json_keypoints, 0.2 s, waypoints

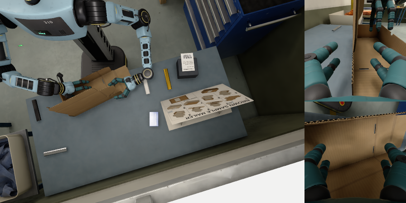R 361 60 107, -15 36 -92, -34 86 39, 108, tips 19 -62 131, 19 62 131, -19 62 131, -19 -62 131. L 376 258 108, 41 -90 -13, -91 -41 -1, 65, tips 19 41 132, 19 -40 131, -19 -40 131, -19 40 131. Base. Camera 570 475 1110, -13 0 -99, 2 100 0
{"right": {"points": [378.9, 16.7, 217.7, 383.0, 4.8, 82.3, 339.5, 114.3, 131.6], "thumb": [18.7, -61.9, 130.8], "index": [18.6, 62.0, 131.2], "middle": [-18.6, 62.0, 131.0], "ring": [-18.6, -62.1, 131.1]}, "left": {"points": [327.2, 366.7, 122.9, 337.4, 240.8, 107.3, 414.9, 275.7, 107.9], "thumb": [18.6, 41.2, 131.5], "index": [18.6, -39.9, 131.1], "middle": [-18.6, -39.9, 131.5], "ring": [-18.6, 40.1, 131.3]}, "base": [0.0, 0.0, 0.000]}

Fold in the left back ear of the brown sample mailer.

{"right": {"points": [379.9, 35.6, 182.5, 376.7, 44.8, 46.0, 335.4, 147.5, 117.3], "thumb": [18.7, -65.6, 130.7], "index": [18.6, 66.1, 131.1], "middle": [-18.6, 66.1, 130.9], "ring": [-18.6, -66.2, 131.0]}, "left": {"points": [322.6, 369.0, 103.4, 326.4, 243.9, 75.9, 409.2, 278.5, 76.3], "thumb": [18.6, 42.7, 131.4], "index": [18.6, -43.3, 130.8], "middle": [-18.6, -42.7, 131.3], "ring": [-18.6, 42.6, 130.9]}}
